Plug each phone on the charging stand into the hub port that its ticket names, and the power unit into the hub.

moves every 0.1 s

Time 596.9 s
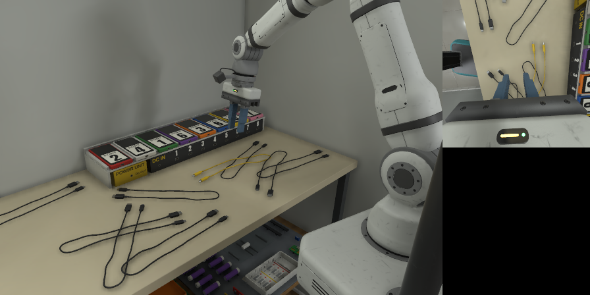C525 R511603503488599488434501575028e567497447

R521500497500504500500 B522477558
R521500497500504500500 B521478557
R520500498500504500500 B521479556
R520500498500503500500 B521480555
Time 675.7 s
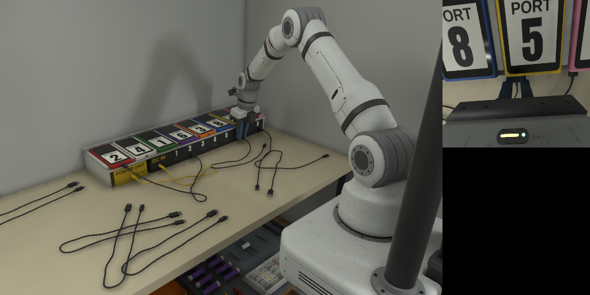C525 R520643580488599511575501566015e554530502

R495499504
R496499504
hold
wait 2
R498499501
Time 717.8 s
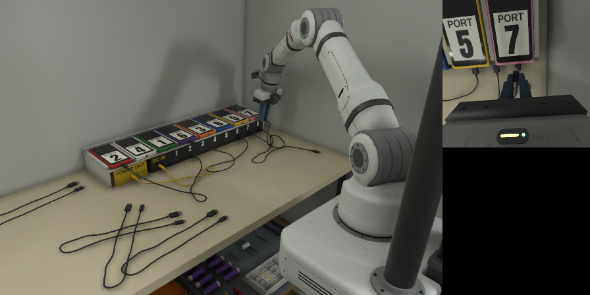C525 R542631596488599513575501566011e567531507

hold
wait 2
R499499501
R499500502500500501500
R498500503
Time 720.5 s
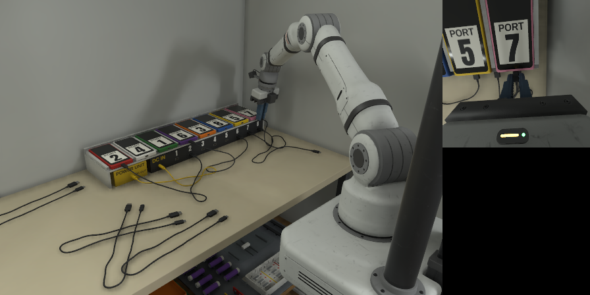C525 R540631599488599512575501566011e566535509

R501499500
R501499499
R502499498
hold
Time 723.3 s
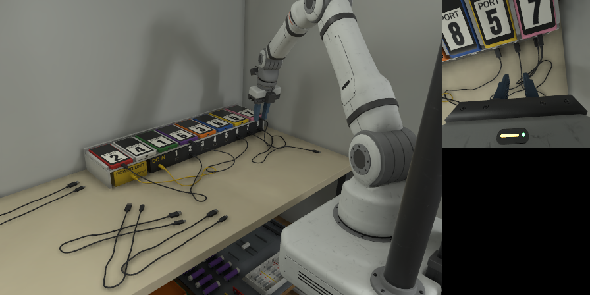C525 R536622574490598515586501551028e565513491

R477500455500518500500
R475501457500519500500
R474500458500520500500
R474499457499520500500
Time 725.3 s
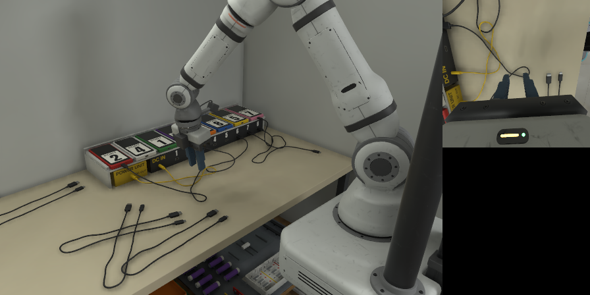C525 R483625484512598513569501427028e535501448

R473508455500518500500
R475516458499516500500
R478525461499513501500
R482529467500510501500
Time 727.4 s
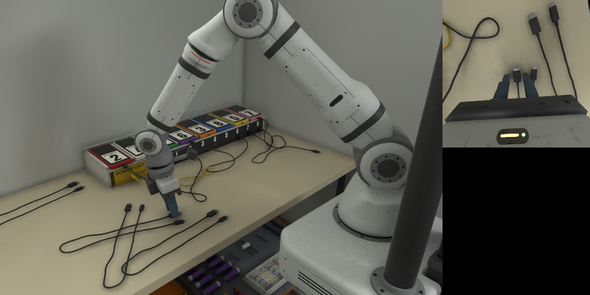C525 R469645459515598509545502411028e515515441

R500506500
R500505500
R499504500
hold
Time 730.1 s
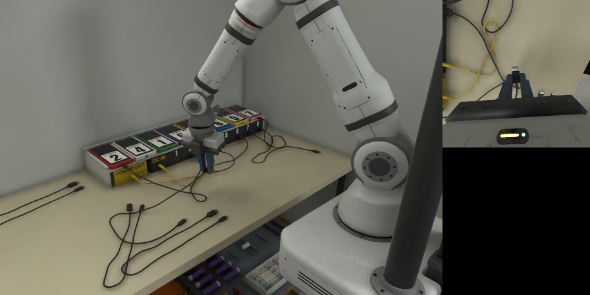C525 R491629489507598516588502452015e538500451

R524495533500482500500
R523495533500482499500
R521495534500482499500
R519496535501481500500
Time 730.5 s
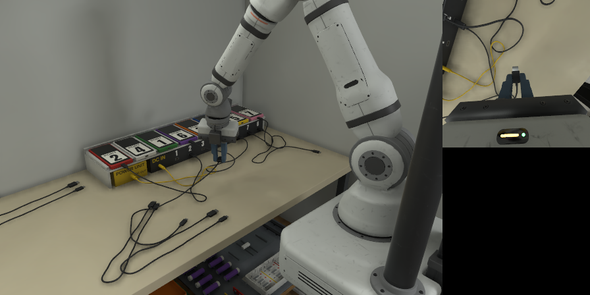C525 R501627504503599517598501479015e545499456

R516497537501481500500
R515498539501481500500
R513500541500482500500
R512501542500482500500
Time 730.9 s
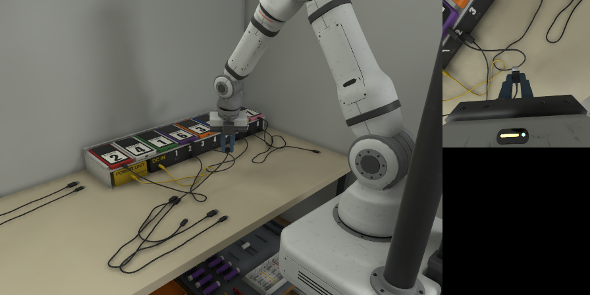C525 R507627520498598517600502504015e549499463

R510501543500482500500
R509501542501482500500
R508504542501481500500
R506507541501481500500
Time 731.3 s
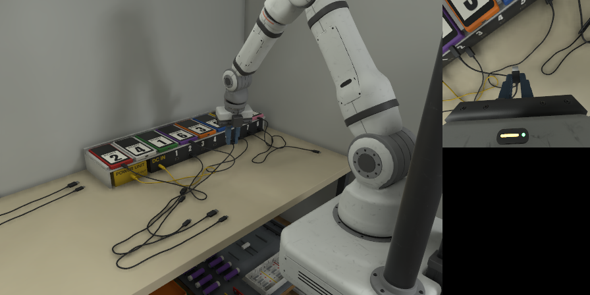C525 R510628537493598516595502530015e551504472

R501512539500481500500
R495517535500481500500
R488522530501481500500
R483524527501482500500
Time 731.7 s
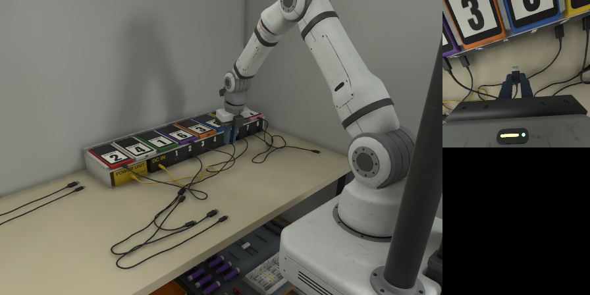C525 R507635551489598514585502553015e549512483

R481522523501485500500
R482519519500488500500
R487513513500492501500
R492508508500495501500
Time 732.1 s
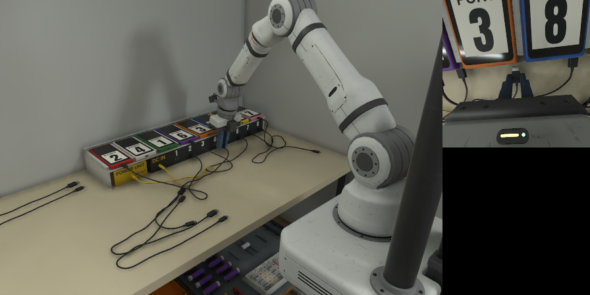C525 R501642558487598512576502565015e545522491

R497503504
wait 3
R500500500
hold
hold
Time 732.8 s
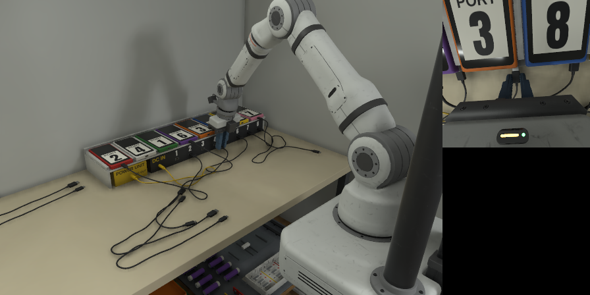C525 R501643558487598512575502566015e544523492

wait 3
R499499501
hold
R498500501
R498501501
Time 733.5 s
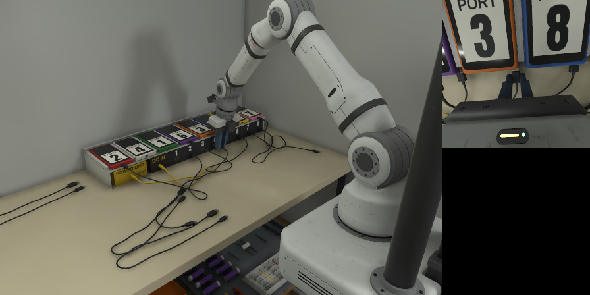C525 R500643559487598512575502566015e544523492

R498500501
R499500501
R499499501
R499500502
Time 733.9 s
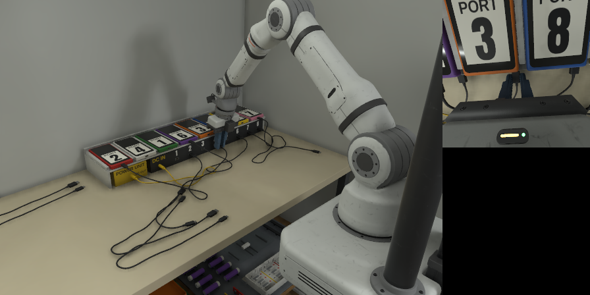C525 R499643559487598512575502566015e544524492

R499500502
R499499502
R498499502501500500500
R498500502
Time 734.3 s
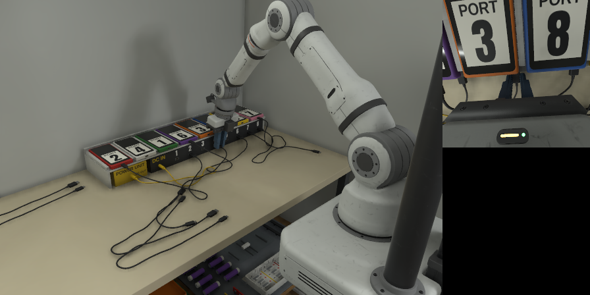C525 R499643560487598512575502566015e543524492

hold
R498500502
hold
R497500503
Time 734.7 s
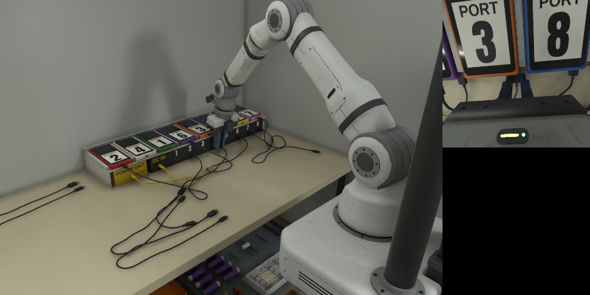C525 R499643560487598512575502566015e543525492

R497500503
R497500504
R496500504
R496500504
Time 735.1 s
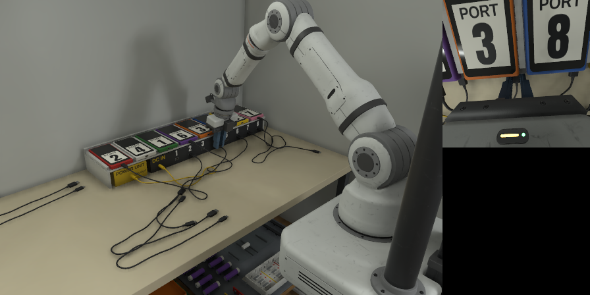C525 R499643560487598512575502566015e543525493

R496500504
R496500504
hold
R496500504
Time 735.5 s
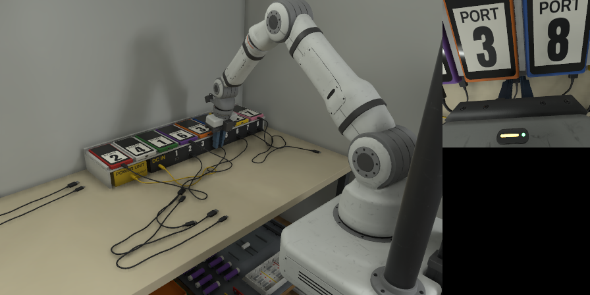C525 R498643561487598512575502566015e543526493

hold
hold
R499500501
R500499500
R501499499
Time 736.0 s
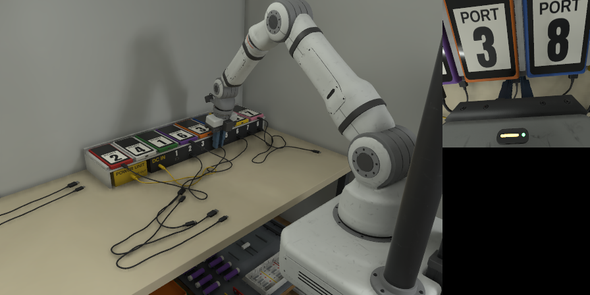C525 R498643561487598513575501566015e543525493

R502499498500500500500
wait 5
R501499499500500500500
hold
hold
hold
R500499500
hold
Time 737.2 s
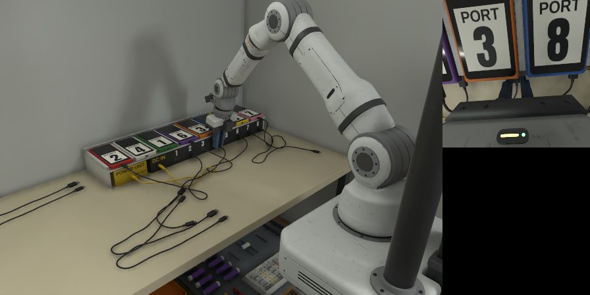C525 R498643561487598513575501567015e543525493

hold
hold
R500500500500500500514
R500500500500500500513
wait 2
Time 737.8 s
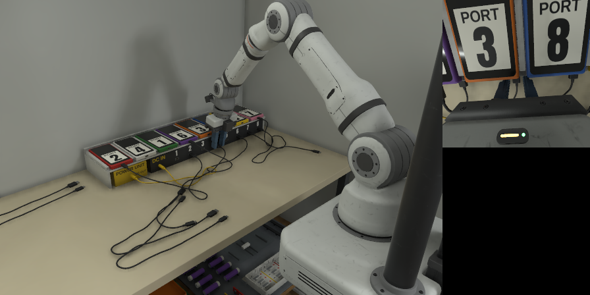C525 R498643561487598513575501566028e543525493

hold
hold
R502494498500500500494
R503487496
R504475494500501499500
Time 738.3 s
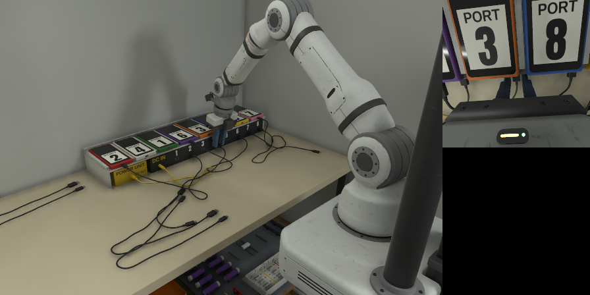C525 R498641560487598513575501567022e544524492

R504468490499503499500
R502467480499509499500
R502473468499516499500
R501480460499519499500
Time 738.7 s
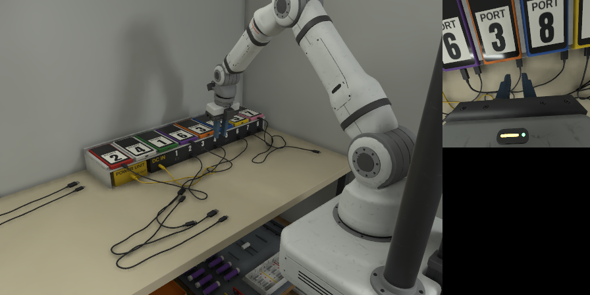C525 R500630555489599513580501560022e546514483

R500484460499520499500
R501488460498520499500
R501489460498520499500
R499491459498520499500
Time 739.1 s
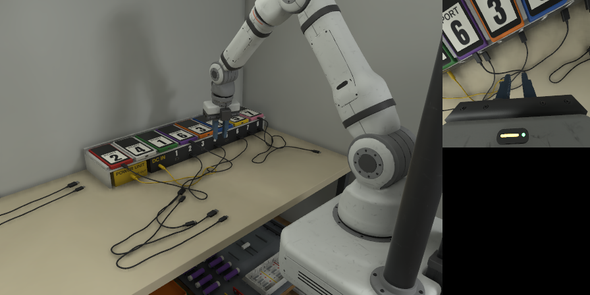C525 R500624539494599514593501536022e547506473

R495493459498520500500
R490497458498520500500
R486501458498520500500
R485503457498520500500
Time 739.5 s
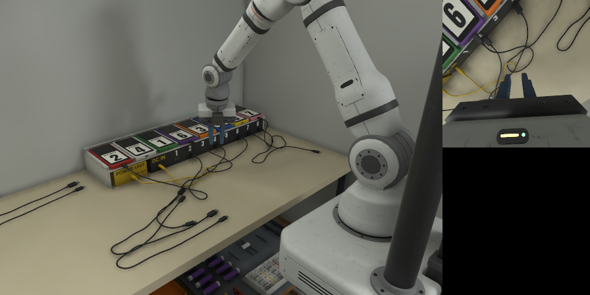C525 R497622522498599513600501509022e545501464

R485504457498520500500
R485504455498520500500
R485506455498520500500
R485506455498520501500
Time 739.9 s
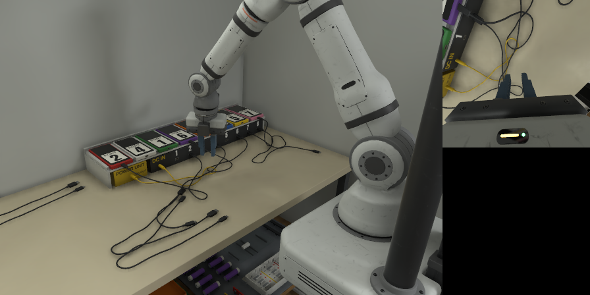C525 R491624505501599511598501481022e542500456

R485504456498520501500
R486503456498520501500
R486503457498520501500
R486505459498520501500
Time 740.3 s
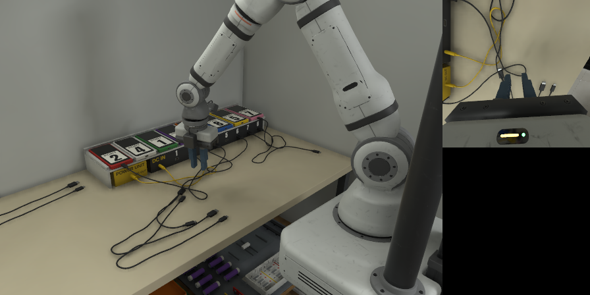C525 R485626485503600508587501452022e538500450

R485506459498520501500
R485506458498520501500
R484505458498520501500
R484504457499520501500
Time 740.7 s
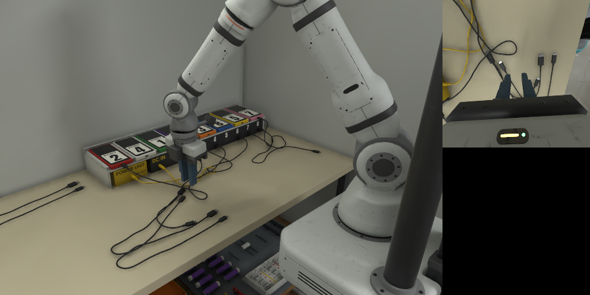C525 R479628469504600505571501429022e534501443

R484505456499520501500
R485508455499519502500
R487514458499518502500
R491525470499513501500
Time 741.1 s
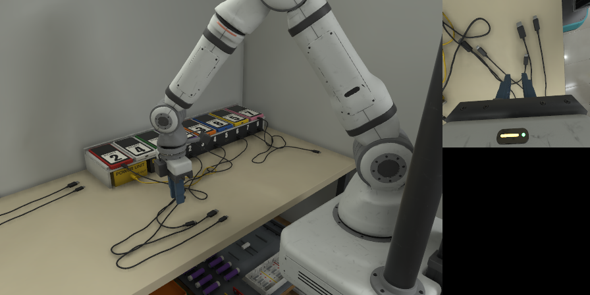C525 R473630453503600504552501415022e529502436

R495533484499507501500
R498529495
R499518498
R500508499500500500500
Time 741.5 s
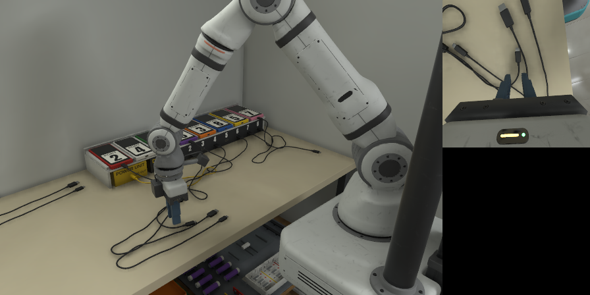C525 R471642447503600503544501410022e522508436

hold
hold
hold
hold
R500500501
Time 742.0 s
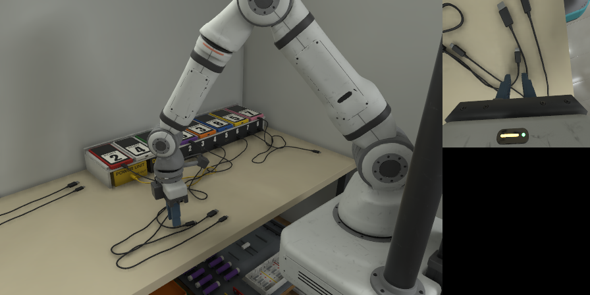C525 R471643447503600503544501410022e521508436

R500501501
R500502501
R501504500
R501505500
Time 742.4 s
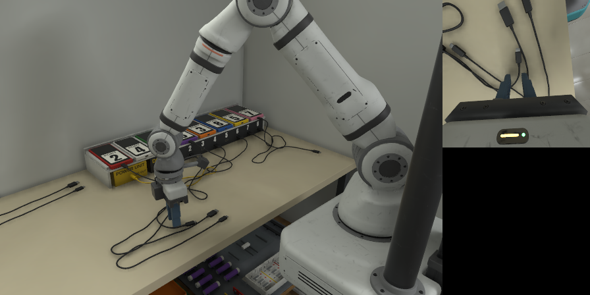C525 R471644447503600503544501410022e521509436

R501506500
R500505501
R500505501
R501505500
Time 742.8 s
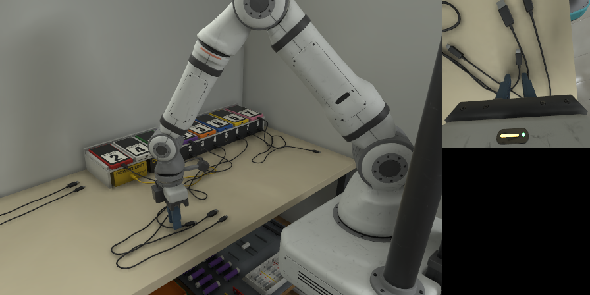C525 R471646447503600503544501410022e519510436

R503505500
R504503499
R505500499
R505499499
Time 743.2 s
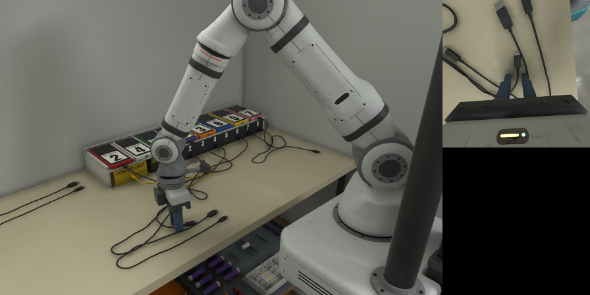C525 R473647447503600503544501410022e519510436

R506499499
R506500500
R505501501
R504501502
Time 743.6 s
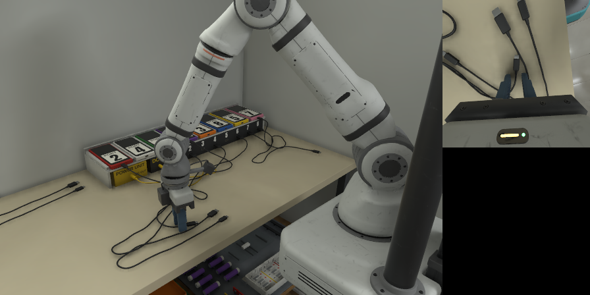C525 R475647447503600503544501410022e520509436

R505500502
R506499502
R506500502
R506500503
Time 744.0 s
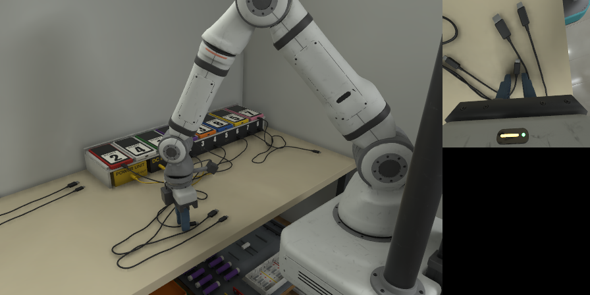C525 R477647448503600503544501410022e521509437

R506500503
R506500504
R505500503
R504500502
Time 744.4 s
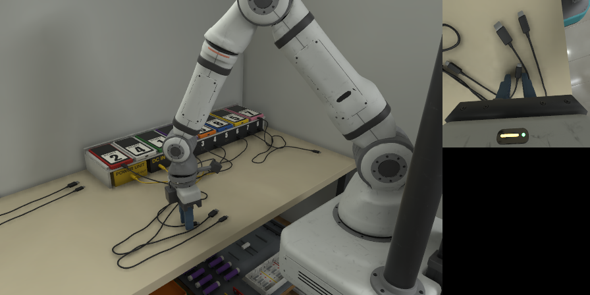C525 R479648449503600503544501410022e522508438

R504500502
hold
R502500501
hold
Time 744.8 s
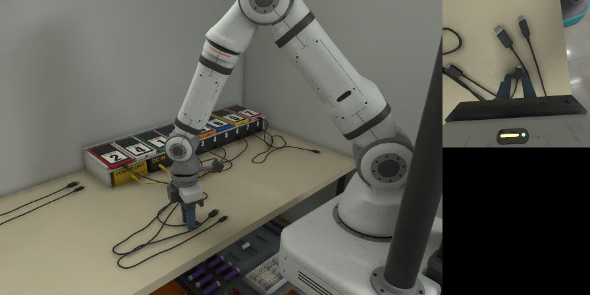C525 R480648450503600503544501410022e522508438

hold
hold
hold
R500500500500500500496
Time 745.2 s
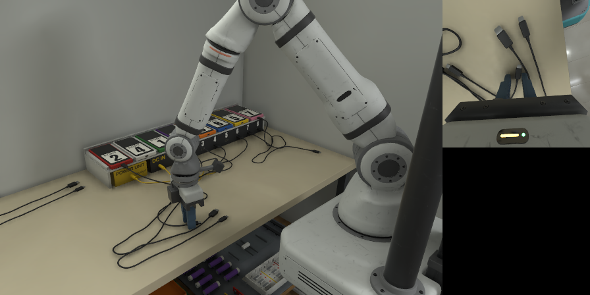C525 R480648450503600503544501410022e522508438

R501499500500501500500
R501499500500503500500
R503499500500505500500
R504499500500507500500
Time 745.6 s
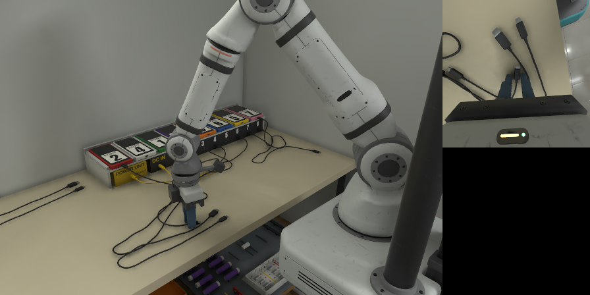C525 R481647450503600502540501408018e523508438

R505499500500508500500
R505500500500509500500
R504500500500507500500
R502500500500505500500
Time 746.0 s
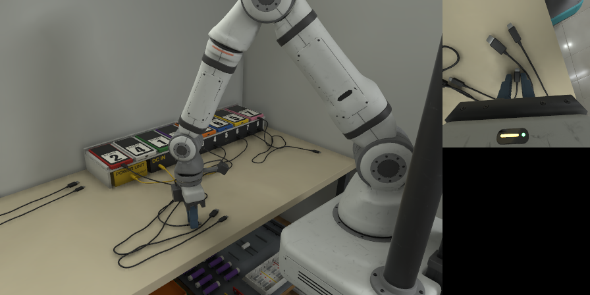C525 R483647450503600502530501404018e523507438

hold
hold
R500500500500500500482
hold
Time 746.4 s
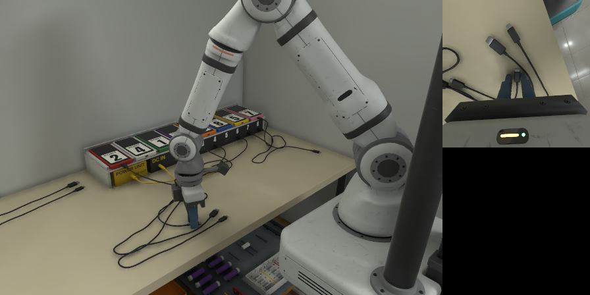C525 R483647450503600502528501404018e523507438

hold
hold
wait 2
R500496501500499500500
R499491501500498500500
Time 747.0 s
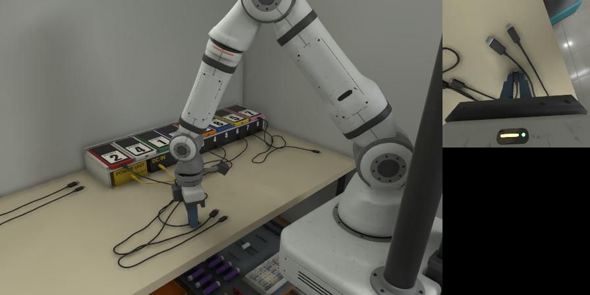C525 R483647450503600502529501404011e524507438

R498483503500496500500
R497477504500494500500
R495471507500490500500
R494470509500487500500
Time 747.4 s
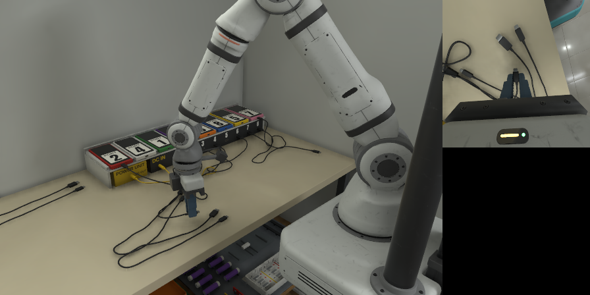C525 R482640451503600502534501406011e529503438

R492473513500483500500
R491479517500481500500
R491485520500481500500
R490488520500481500500
